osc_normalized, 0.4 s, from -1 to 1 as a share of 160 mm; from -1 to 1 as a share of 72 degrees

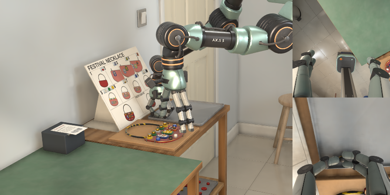R 356 -510 6, 0 0 -100, -62 78 0, 6, tips 0 -13 129, 12 10 130, -12 9 131. L 615 134 243, 0 0 -100, 0 -100 0, 126, tips 0 75 145, 12 -74 147, -12 -74 147. Base. Camera 1195 1283 699, -38 -88 -29, -91 41 -4

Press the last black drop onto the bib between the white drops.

[0.001, 0.003, 0.081, 0.000, 0.000, 0.000, 0.98, 0.000, 0.000, 0.000, 0.000, 0.000, 0.000, 0.000, 0.000, 0.000, 0.000, 0.000, 0.000, 0.000, 0.000, 0.000, -1.00, 0.000, 0.000, 0.000, 0.000, 0.000, 0.000, 0.000, 0.000, 0.000, 0.000, 0.000, 0.000]
